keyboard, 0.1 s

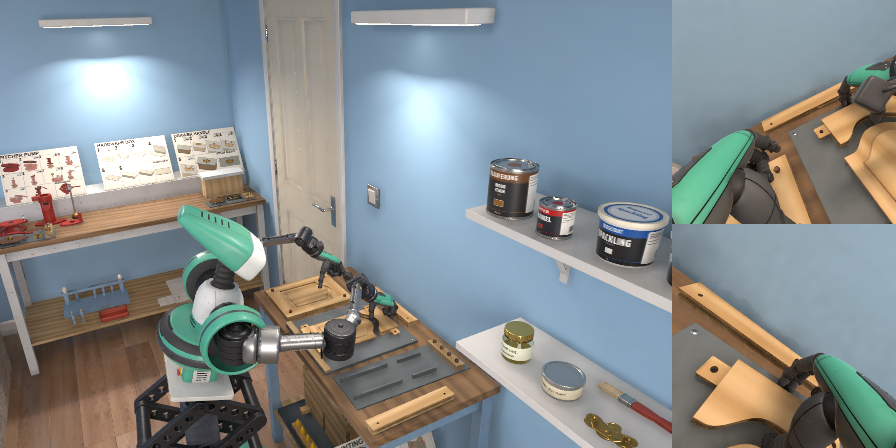R 145 1060 1661, 3 100 6, 88 -6 47, 58, tips 15 9 124, 23 82 126, 6 83 126, -10 42 65, -21 39 59. L -33 976 1784, 5 96 -26, -88 -8 -47, 72, tips 15 12 123, 15 -106 124, 6 -44 74, -10 -40 66, -22 -39 59. Base. Camera 1089, -1 38 93, 100 2 0

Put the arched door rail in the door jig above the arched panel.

R> r1 x1 thumb -1 1 0 ring 0 -1 1
